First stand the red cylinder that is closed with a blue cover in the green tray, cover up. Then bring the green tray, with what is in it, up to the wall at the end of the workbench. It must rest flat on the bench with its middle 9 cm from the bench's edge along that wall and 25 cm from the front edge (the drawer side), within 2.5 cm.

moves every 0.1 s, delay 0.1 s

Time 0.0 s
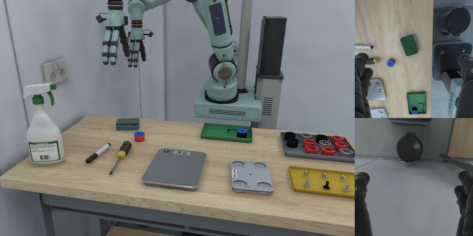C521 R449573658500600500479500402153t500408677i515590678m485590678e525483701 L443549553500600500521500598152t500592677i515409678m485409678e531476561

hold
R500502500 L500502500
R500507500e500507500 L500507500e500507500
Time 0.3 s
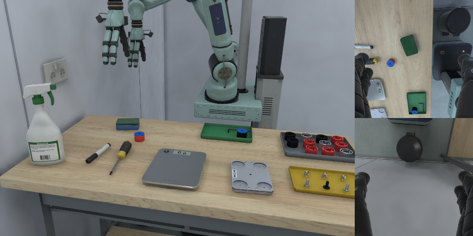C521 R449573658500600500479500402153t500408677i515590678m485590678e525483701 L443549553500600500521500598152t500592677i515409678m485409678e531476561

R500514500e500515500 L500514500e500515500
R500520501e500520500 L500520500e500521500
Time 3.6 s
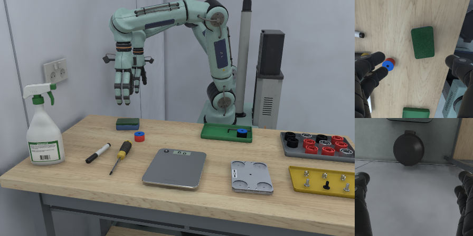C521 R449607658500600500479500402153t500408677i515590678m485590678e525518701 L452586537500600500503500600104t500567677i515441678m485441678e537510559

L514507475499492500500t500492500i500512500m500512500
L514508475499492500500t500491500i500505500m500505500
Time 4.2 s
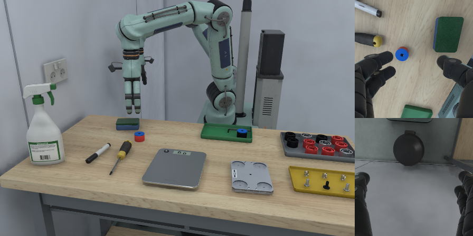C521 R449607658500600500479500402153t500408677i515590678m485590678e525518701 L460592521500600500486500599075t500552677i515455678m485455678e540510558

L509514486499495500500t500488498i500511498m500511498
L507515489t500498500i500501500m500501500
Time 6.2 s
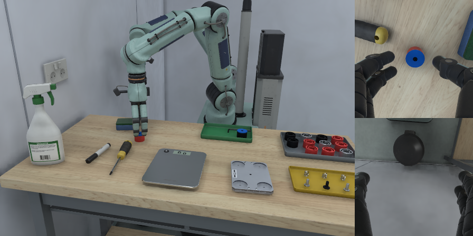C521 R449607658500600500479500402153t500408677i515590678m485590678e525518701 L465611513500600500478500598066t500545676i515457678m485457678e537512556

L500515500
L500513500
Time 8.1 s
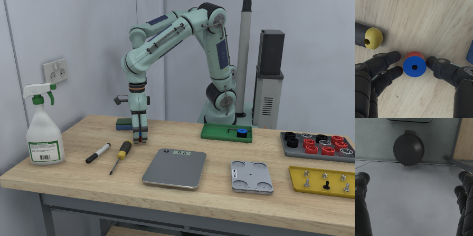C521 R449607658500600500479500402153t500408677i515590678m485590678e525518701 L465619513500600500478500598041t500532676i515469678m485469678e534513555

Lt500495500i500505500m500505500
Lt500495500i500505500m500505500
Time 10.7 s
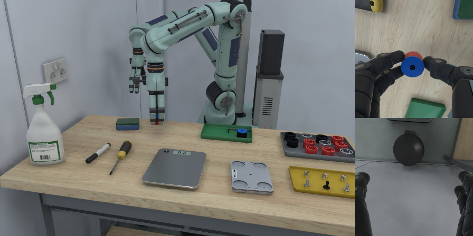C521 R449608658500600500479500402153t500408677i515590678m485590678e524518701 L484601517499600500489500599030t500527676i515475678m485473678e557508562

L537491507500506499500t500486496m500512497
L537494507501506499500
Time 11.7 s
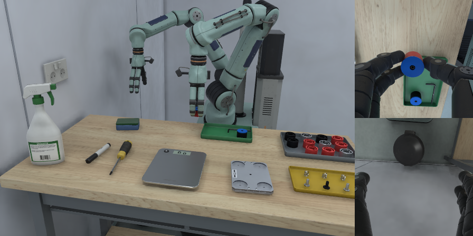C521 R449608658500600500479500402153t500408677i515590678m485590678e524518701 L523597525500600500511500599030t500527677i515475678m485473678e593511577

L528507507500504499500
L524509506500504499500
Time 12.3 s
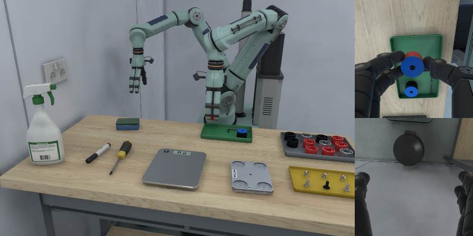C521 R449607658500600500479500402153t500408677i515590678m485590678e525518701 L539602529500600500520500598030t500527677i515475678m485473678e605516586

L506510502
L503507501
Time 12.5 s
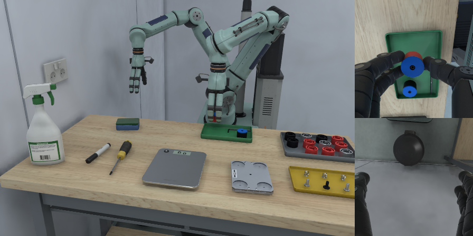C521 R449608658500600500479500402153t500408677i515590678m485590678e525518701 L541605530500600499521501598030t500527677i515475678m485473678e607517586

L501504500
hold
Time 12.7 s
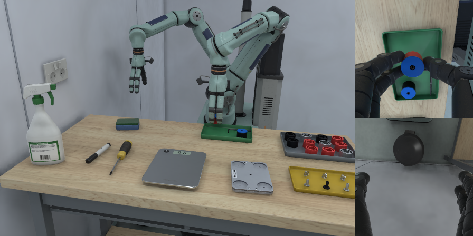C521 R449608658500600500479500402153t500408677i515590678m485590678e525518701 L542606530500600500521500598030t500527677i515475678m485473678e607517587

hold
L500500501
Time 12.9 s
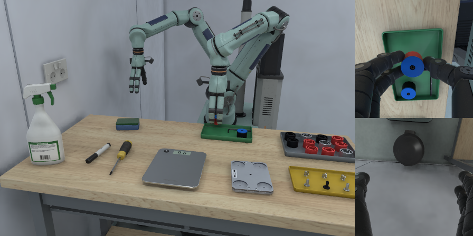C521 R449608658500600500479500402153t500408677i515590678m485590678e525518701 L542607530500600500521500598030t500527677i515475678m485473678e607517587

hold
hold
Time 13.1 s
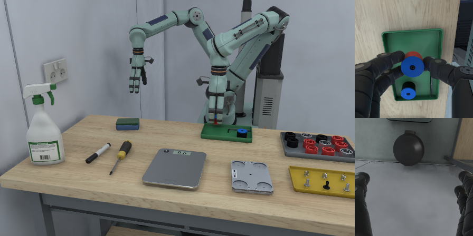C521 R449608658500600500479500402153t500408677i515590678m485590678e525518701 L542607530500600500521500598030t500527677i515475678m485473678e607517587

hold
L500501500
L499502500
L499505500
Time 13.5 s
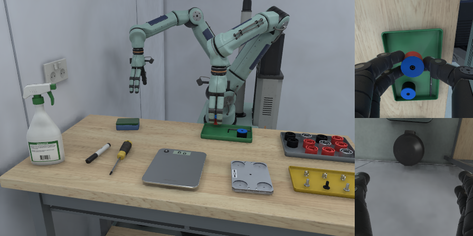C521 R449608658500600500479500402153t500408677i515590678m485590678e525518701 L542607530500600500521500598030t500527677i515475678m485473678e607517587

L499507500
L498508500
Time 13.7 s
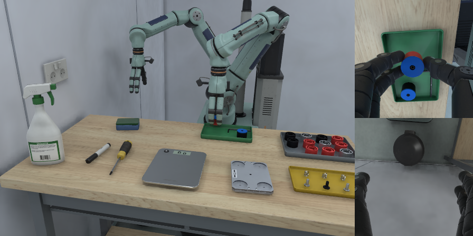C521 R449608658500600500479500402153t500408677i515590678m485590678e525518701 L541608530500600500521500598030t500527677i515475678m485473678e607517586

L498509500
L498511499
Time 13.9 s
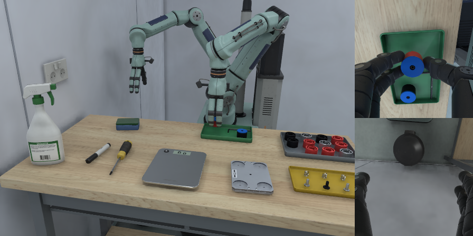C521 R449608658500600500479500402153t500408677i515590678m485590678e525518701 L541610530500600500521500598030t500527677i515475678m485473678e606517585

L499512500e501502493
L499511500e501502494
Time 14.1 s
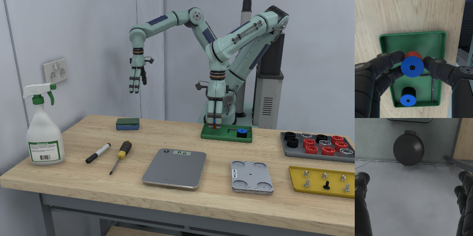C521 R449608658500600500479500402153t500408677i515590678m485590678e525518701 L541612530500600500521500598030t500527677i515475678m485473678e605516584

L499510500500500501500
L499509500
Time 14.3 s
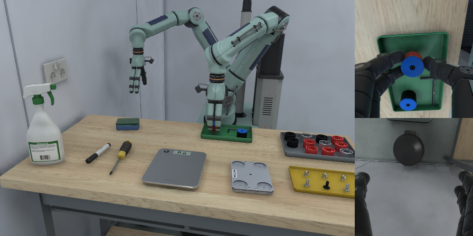C521 R449608658500600500479500402153t500408677i515590678m485590678e525518701 L540615530500600500521500598030t500527677i515475678m485473678e606517583

L500508500
L500506500
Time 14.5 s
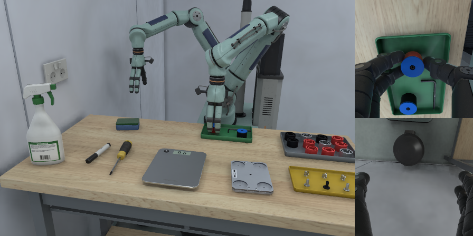C521 R449608658500600500479500402153t500408677i515590678m485590678e525518701 L540617530500600500521500598030t500527677i515475678m485473678e605517582

L500503500
L500502500
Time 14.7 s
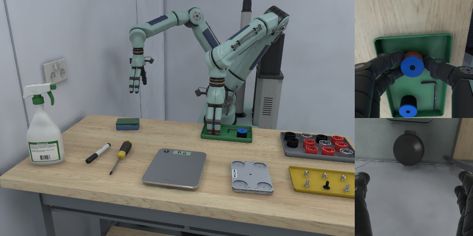C521 R449607658500600500479500402153t500408677i515590678m485590678e525518701 L540618530500600500521500598030t500527677i515475678m485473678e605517582

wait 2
Lt500493498i500505498m500506498
Lt500501500i500501500m500501500
Li500499500m500499500
hold
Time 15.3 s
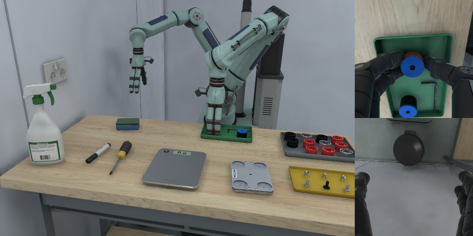C521 R449608658500600500479500402153t500408677i515590678m485590678e525518701 L540618530500600500521500598031t500527677i515475678m485473678e605517582

Lt500500499i500499500m500499500
Lt500501500i500499500m500498500
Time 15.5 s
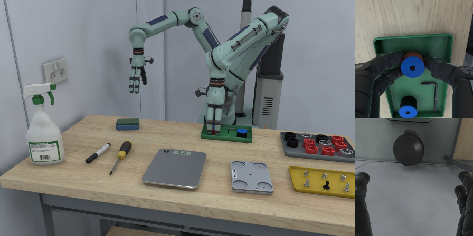C521 R449608658500600500479500402153t500408677i515590678m485590678e525518701 L540618530500600500521500598033t500529677i515474678m485472678e605517582

Lt500505500i500494500m500495500
Lt500509500i500490500m500490500
Lt500510500i500490500m500487500
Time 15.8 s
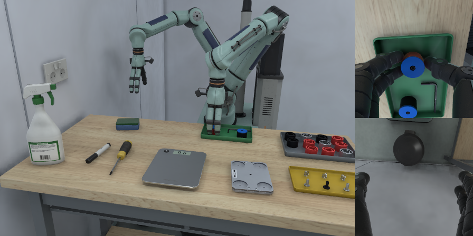C521 R449608658500600500479500402153t500408677i515590678m485590678e525518701 L540618530500600500521500598036t500530677i515472678m485471678e605517582

Lm500488500
Lt500503500m500491500
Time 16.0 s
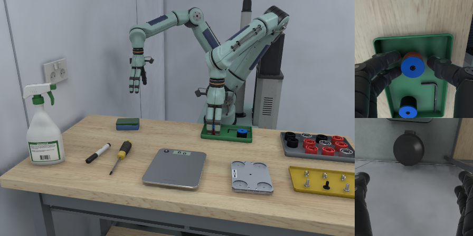C521 R449608658500600500479500402153t500408677i515590678m485590678e525518701 L540618530500600500521500598049t500537677i515465678m485464678e605517582

hold
Lm500498500
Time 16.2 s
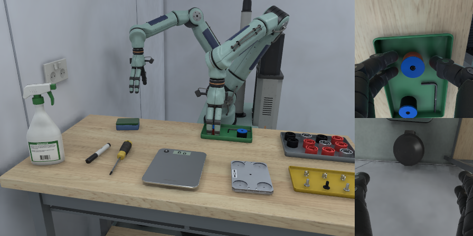C521 R449608658500600500479500402153t500408677i515590678m485590678e525518701 L540618530500600500521500598056t500539677i515463678m485458678e605517582

Lm500501500
Lm500503500
Li500499500m500505500
Lm500505500
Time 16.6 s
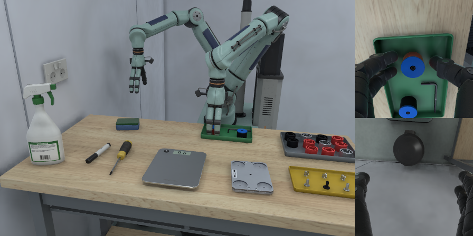C521 R449608658500600500479500402153t500408677i515590678m485590678e525518701 L540618530500600500521500598057t500540677i515463678m485457678e605517582

L500496500t500505500i500495500m500499500
L500490500t500508500i500492500m500493500
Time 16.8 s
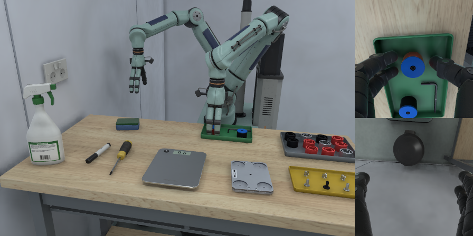C521 R449608658500600500479500402153t500408677i515590678m485590678e525518701 L540618530500600500521500598056t500540677i515462678m485460678e605517582

L500485500t500511500i500489500m500489500
L501483500t500511500i500488500m500488500
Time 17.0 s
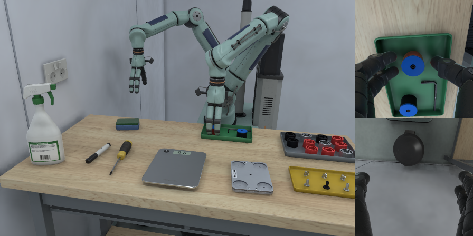C521 R449608658500600500479500402153t500408677i515590678m485590678e525518701 L540617530500600500521500598062t500543677i515459678m485458678e605517582

L501485500t500512500i500488500m500488500
L502488499t500512500i500488500m500488500
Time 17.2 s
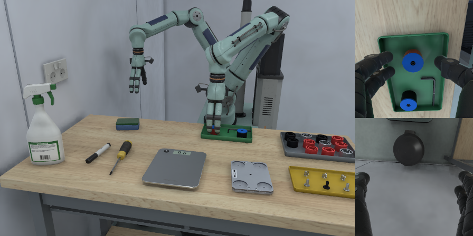C521 R449608658500600500479500402153t500408677i515590678m485590678e525518701 L540613530499600500521501598076t500550677i515452678m485451678e606517584

L503491499t500512500i500488500m500488500
L504492499t500511500i500488500m500489500
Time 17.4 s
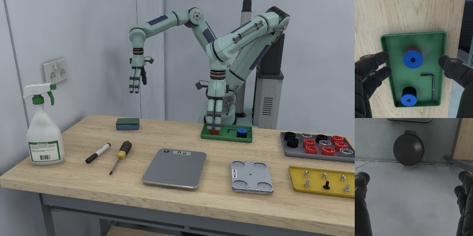C521 R449608658500600500479500402153t500408677i515590678m485590678e525518701 L540610530499600500521501598090t500557677i515445678m485444678e607517585

L505494499t500511500i500488500m500489500
L507495499t500512500i500488500m500489500
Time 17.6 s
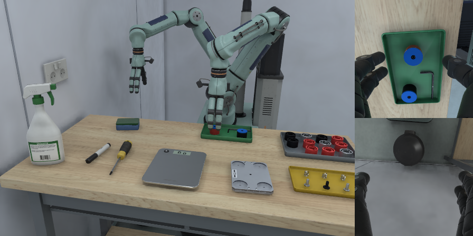C521 R449608658500600500479500402153t500408677i515590678m485590678e525518701 L541609529499600500521501598105t500564677i515438678m485437678e607517586

L508497498t500513500i500488500m500488500
L509497498t500511500i500489500m500488500
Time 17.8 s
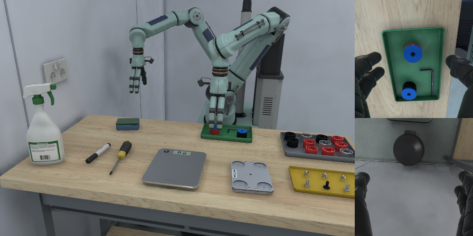C521 R449608658500600500479500402153t500408677i515590678m485590678e525518701 L543607529499600500521500598118t500571677i515430679m485430678e608518587

L509498498t500511500i500489500m500488500
L508499498t500509500i500490499m500490499
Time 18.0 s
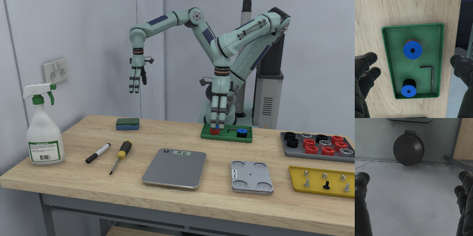C521 R449608658500600500479500402153t500408677i515590678m485590678e525518701 L545607529499600500521500598134t500579677i515423679m485423679e609518588

L508500497t500507500
L508501497
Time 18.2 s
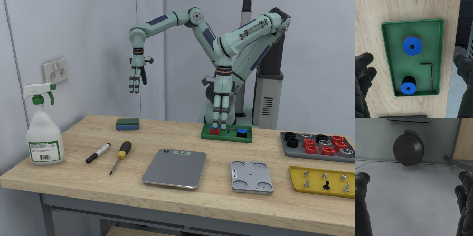C521 R449608658500600500479500402153t500408677i515590678m485590678e525518701 L546607528499600500521500598148t500586677i515416678m485415678e609519588

L508502498i500498500m500499500
L507502499
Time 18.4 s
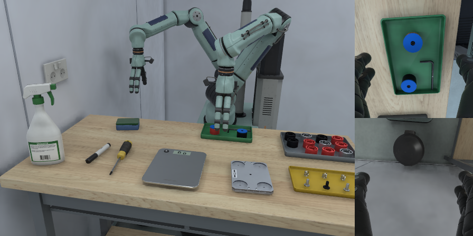C521 R449608658500600500479500402153t500408677i515590678m485590678e525518701 L548607528499600500521500598152t500589677i515414678m485413678e610519589

L506503499
L506503498
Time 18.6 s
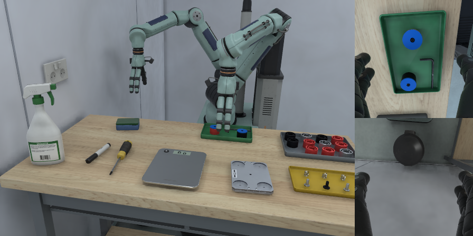C521 R449608658500600500479500402153t500408677i515590678m485590678e525518701 L550607527499600500521500598152t500589677i515412678m485412678e611519590

L506504498
L505504499
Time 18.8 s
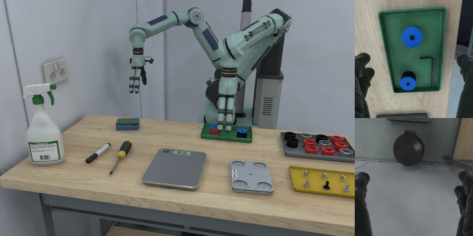C521 R449608658500600500479500402153t500408677i515590678m485590678e525518701 L551608527499600500521500598152t500589677i515412678m485412678e611520590

L504504499
L503504499
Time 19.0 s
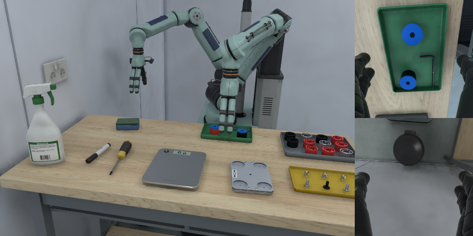C521 R449608658500600500479500402153t500408677i515590678m485590678e525518701 L552609527499600500521500598152t500589677i515412678m485413678e611520590

L502504500
L502504500
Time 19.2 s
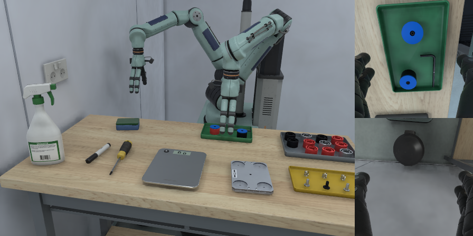C521 R449608658500600500479500402153t500408677i515590678m485590678e525518701 L553610527499600500521500598152t500589677i515412678m485413678e611520590

L502504500
L501504500
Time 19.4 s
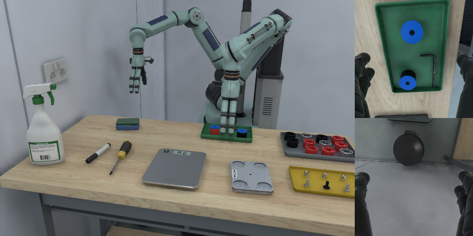C521 R449608658500600500479500402153t500408677i515590678m485590678e525518701 L553611527500600500521500598152t500589677i515412678m485413678e612520590

L500503500
L500503500
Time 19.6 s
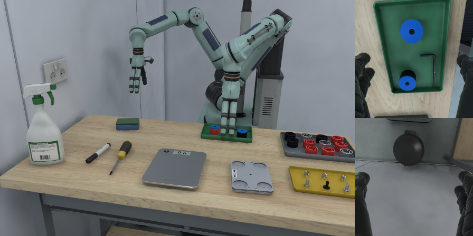C521 R449608658500600500479500402153t500408677i515590678m485590678e525518701 L553612527500600500521500598152t500589677i515412678m485413678e612520590

Le502501497
L501501500
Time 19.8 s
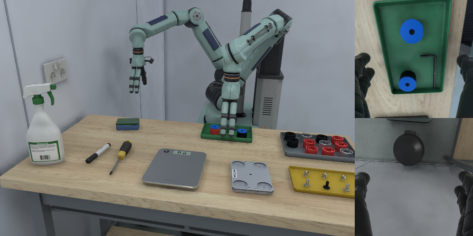C521 R449608658500600500479500402153t500408677i515590678m485590678e525518701 L553612527500600500521500598152t500589677i515412678m485413678e612520590

hold
hold
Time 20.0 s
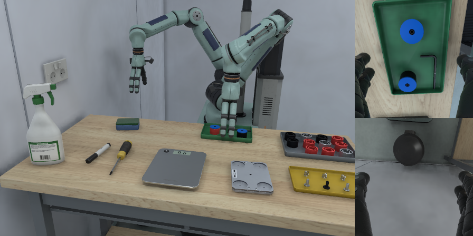C521 R449607658500600500479500402153t500408677i515590678m485590678e525518701 L554613526500600500521500598152t500589677i515412678m485413678e612520589

hold
L500502500
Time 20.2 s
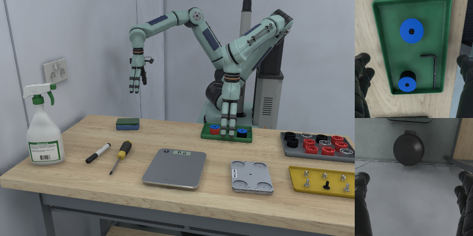C521 R449608658500600500479500402153t500408677i515590678m485590678e525518701 L554613527500600500521500598152t500589677i515412678m485413678e612520589

L500504500
L500508500
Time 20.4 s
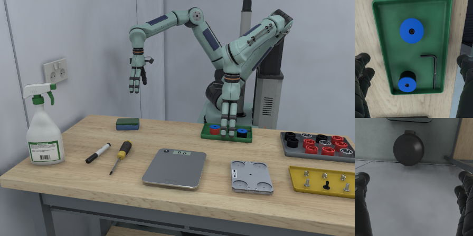C521 R449608658500600500479500402153t500408677i515590678m485590678e525518701 L554613527500600500521500598152t500589677i515412678m485413678e612520589

L499510500
L499511500
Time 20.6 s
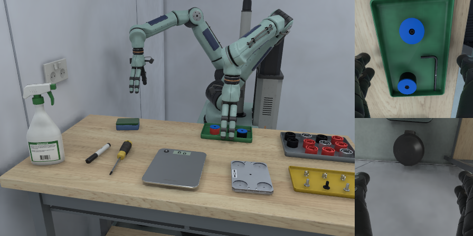C521 R449608658500600500479500402153t500408677i515590678m485590678e525518701 L554615526500600500521500598152t500589677i515412678m485413678e612520589

L500511500
L500509500
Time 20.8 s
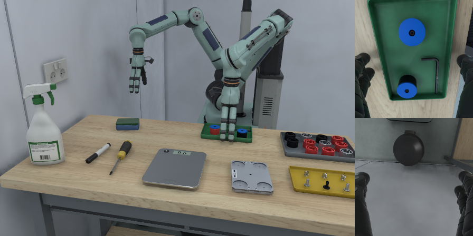C521 R449608658500600500479500402153t500408677i515590678m485590678e525518701 L553617526500600500521500598152t500589677i515412678m485413678e612520588

L500506500
L500503500
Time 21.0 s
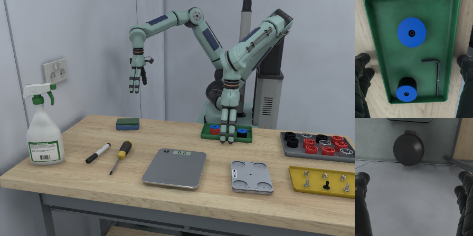C521 R449608658500600500479500402153t500408677i515590678m485590678e525518701 L553619526500600500521500598152t500589677i515412678m485413678e611520587

hold
hold
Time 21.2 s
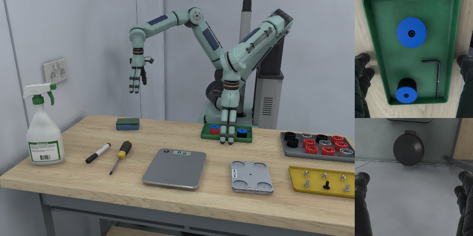C521 R449608658500600500479500402153t500408677i515590678m485590678e525518701 L553620526500600500521500598150t500587677i515414678m485415678e611520587

Lt500498500i500502500m500502500
Lt500495500i500505500m500505500
Li500505500m500505500
Lt500496500i500505500m500505500
Lt500497500i500505500m500505500
Lt500497500i500505500m500505500
Lt500497500i500505500m500505500
